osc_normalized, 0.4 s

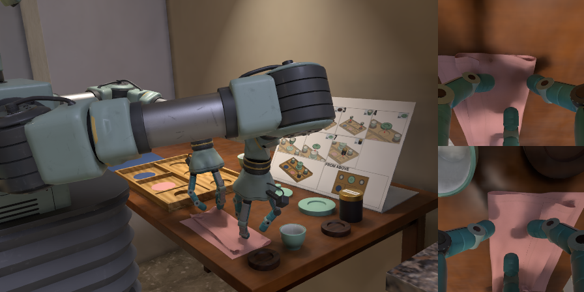R 487 -115 35, 0 21 -98, -87 49 11, 40, tips 0 -28 146, 24 14 147, -24 14 147. L 501 62 36, 0 -21 -98, 87 49 -10, 40, tips 0 28 146, 24 -14 147, -24 -14 147. Base. Camera -22 -787 442, 53 81 -24, 83 -56 -7

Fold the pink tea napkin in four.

[0.001, 0.002, -0.079, 0.000, 0.000, 0.000, 0.44, 0.000, 0.000, 0.000, 0.000, 0.000, 0.000, 0.000, 0.000, 0.000, 0.000, -0.002, -0.085, 0.000, 0.000, 0.000, 0.44, 0.000, 0.000, 0.000, 0.000, 0.000, 0.000, 0.000, 0.000, 0.000, 0.000, 0.000, 0.000]
